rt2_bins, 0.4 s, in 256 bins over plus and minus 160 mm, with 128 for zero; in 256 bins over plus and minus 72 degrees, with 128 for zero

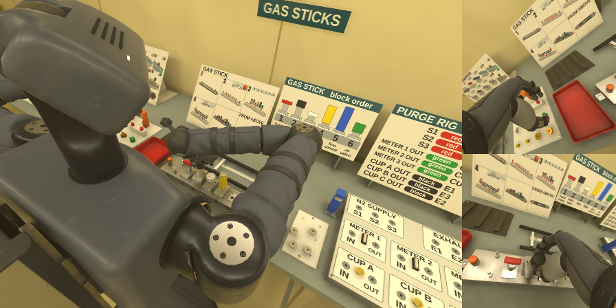R 396 67 961, 8 24 -97, 95 -30 1, 23, tips 13 29 124, 23 66 125, 5 68 125, -10 43 56, -22 42 51. L 401 390 1034, 0 0 -100, -100 -1 0, 43, tips 15 -18 125, 23 -76 126, 6 -75 125, -10 -40 66, -21 -39 59. Base. Camera -71 -277 1520, 68 32 -66, 49 -87 8

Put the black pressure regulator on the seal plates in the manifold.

0 126 130 122 127 127 123 232 128 128 128 128 128 128 128 128 128 128 128 128 128 128 128 128 128 128 128 128 128 142 128 128 128 128 128 128 128 128 128 128 128 128 128 128 128 128 128 128
